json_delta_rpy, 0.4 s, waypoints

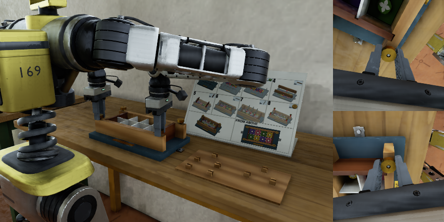R 295 -148 928, 0 0 -100, -97 -22 0, 25. L 292 145 928, 0 0 -100, -97 -24 0, 25. Base. Camera -335 -616 1233, 78 55 -29, 57 -82 0

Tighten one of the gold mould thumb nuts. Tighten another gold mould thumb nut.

{"right": {"position": {"x": -0.2, "y": 0.4, "z": 1.4}, "rotation": {"roll": 0.0, "pitch": 0.0, "yaw": 0.1}, "grip": 0.36}, "left": {"position": {"x": -0.1, "y": -1.0, "z": 0.8}, "rotation": {"roll": -0.1, "pitch": 0.0, "yaw": 0.3}, "grip": 0.36}}
